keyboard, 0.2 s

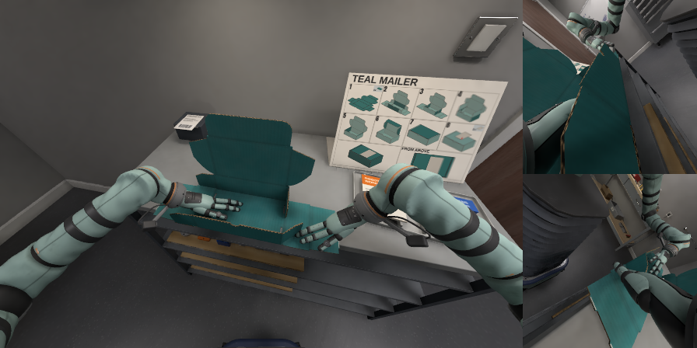R 180 421 198, 12 98 14, -99 13 -9, 25, tips 47 87 62, 23 121 81, 5 129 86. L -143 453 270, 15 99 5, -97 16 -18, 25, tips 46 -88 62, 22 -120 81, 4 -129 85. Base. Head 0 31. Camera 1270, 0 71 70, 100 0 0

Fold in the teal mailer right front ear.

R> a5 r2 w12 q1 l1 x1 middle -1 0 1 L> x15 middle -1 1 0
